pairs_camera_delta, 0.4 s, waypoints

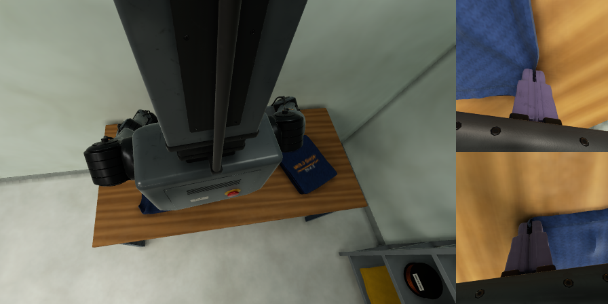R 60 -61 1431, -8 44 89, 25 88 -41, 4. L -446 -91 1396, -8 42 91, -78 -59 20, 2. Base. Camera 1271, 8 -44 -89

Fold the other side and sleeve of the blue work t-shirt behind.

R: position x=+2 y=-4 z=-11 grip=-4 | L: position x=+6 y=-4 z=-32 rotation rx=+0.0 ry=+1.4 rz=+0.8 grip=-2 | base forward=+0 left=+0 turn_left=+0.0
